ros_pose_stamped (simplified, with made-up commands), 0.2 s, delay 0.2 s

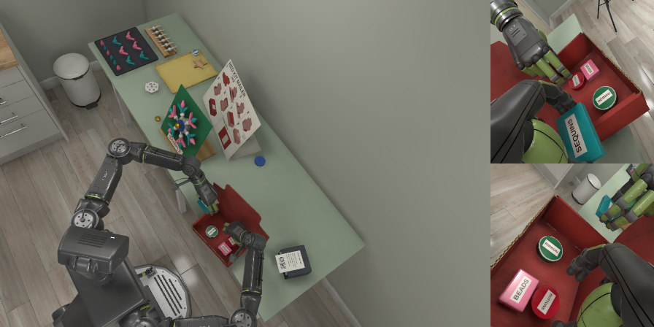R 509 -69 933, 6 1 -100, -15 99 0, 60, tips 15 9 124, 24 85 125, 7 85 125, -10 40 66, -22 39 59. L 484 113 977, 3 0 -100, -12 99 0, 70, tips 15 -5 124, 24 -89 125, 6 -90 125, -10 -43 56, -22 -42 51. Base. Camera 181 -369 2444, 34 33 -88, 81 -57 10
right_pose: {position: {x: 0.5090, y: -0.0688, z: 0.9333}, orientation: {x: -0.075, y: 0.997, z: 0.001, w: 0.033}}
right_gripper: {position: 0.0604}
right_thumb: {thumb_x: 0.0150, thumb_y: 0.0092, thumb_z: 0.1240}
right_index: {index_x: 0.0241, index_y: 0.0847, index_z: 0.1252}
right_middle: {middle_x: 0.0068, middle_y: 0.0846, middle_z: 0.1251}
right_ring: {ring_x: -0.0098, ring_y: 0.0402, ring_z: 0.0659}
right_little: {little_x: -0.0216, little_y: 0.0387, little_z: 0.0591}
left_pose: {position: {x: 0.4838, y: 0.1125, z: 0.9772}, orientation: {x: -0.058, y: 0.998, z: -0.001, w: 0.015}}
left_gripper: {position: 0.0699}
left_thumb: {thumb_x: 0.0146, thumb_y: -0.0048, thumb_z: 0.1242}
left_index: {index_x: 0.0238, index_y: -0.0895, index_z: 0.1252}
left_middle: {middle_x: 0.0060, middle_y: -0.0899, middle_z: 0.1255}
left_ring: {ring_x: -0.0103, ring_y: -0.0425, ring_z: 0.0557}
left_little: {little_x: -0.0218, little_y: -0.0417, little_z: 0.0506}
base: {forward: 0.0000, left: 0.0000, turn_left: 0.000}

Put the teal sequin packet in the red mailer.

right_pose: {position: {x: 0.4950, y: -0.0840, z: 0.9621}, orientation: {x: -0.040, y: 0.999, z: 0.001, w: 0.021}}
right_gripper: {position: 0.0609}
right_thumb: {thumb_x: 0.0150, thumb_y: 0.0093, thumb_z: 0.1240}
right_index: {index_x: 0.0241, index_y: 0.0846, index_z: 0.1251}
right_middle: {middle_x: 0.0067, middle_y: 0.0851, middle_z: 0.1251}
right_ring: {ring_x: -0.0099, ring_y: 0.0402, ring_z: 0.0659}
right_little: {little_x: -0.0213, little_y: 0.0388, little_z: 0.0587}
left_pose: {position: {x: 0.4983, y: 0.0546, z: 0.9642}, orientation: {x: -0.069, y: 0.996, z: 0.005, w: 0.058}}
left_gripper: {position: 0.0554}
left_thumb: {thumb_x: 0.0158, thumb_y: -0.0188, thumb_z: 0.1237}
left_index: {index_x: 0.0229, index_y: -0.0823, index_z: 0.1254}
left_middle: {middle_x: 0.0054, middle_y: -0.0828, middle_z: 0.1249}
left_ring: {ring_x: -0.0106, ring_y: -0.0428, ring_z: 0.0555}
left_little: {little_x: -0.0211, little_y: -0.0408, little_z: 0.0511}
base: {forward: 0.0000, left: 0.0001, turn_left: 0.000}
